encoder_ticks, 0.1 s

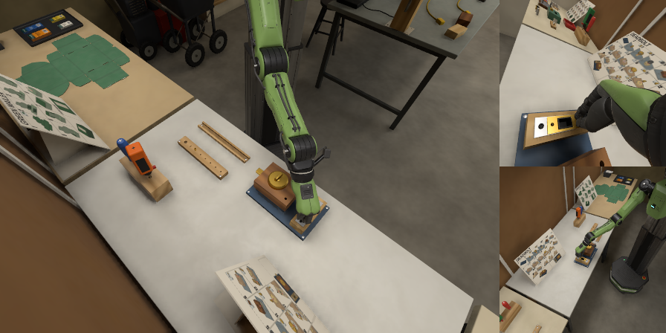R joints 40 5 42 -44 7, 698 -216 72, 2 1 -100, 99 -15 2, 0, tips 15 40 124, 24 49 125, 6 54 126, -10 40 62. Torso joints 877. Base. Camera 928 -480 806, -51 18 -84, 32 95 1
2505,2102,2530,1543,2126,0,15,40,124,24,49,125,6,54,126,-10,40,62,877,0,0,2048

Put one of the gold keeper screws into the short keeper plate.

2503,2102,2526,1548,2126,0,14,43,123,24,49,126,6,51,125,-10,40,63,877,0,0,2048
